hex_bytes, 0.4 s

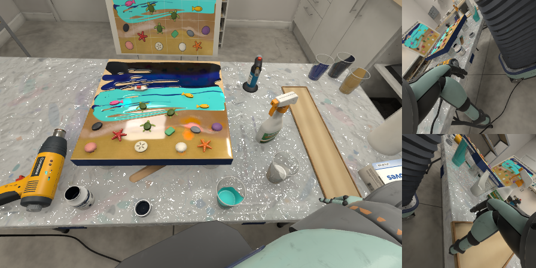R 436 592 138, -10 99 8, -77 -13 62, 60, tips 13 -10 103, 13 88 104, 5 36 62. L -563 511 -90, 6 100 -5, -66 0 -75, 81, tips 13 16 100, 18 -95 101, 3 -95 102. Base. Head -25 50. Camera 612, 4 83 56, 100 -5 0

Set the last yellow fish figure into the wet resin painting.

71E8C180B80080080045F80B8117FF800800800800800800800800800800800800000800800800800800800800800800800800800800800
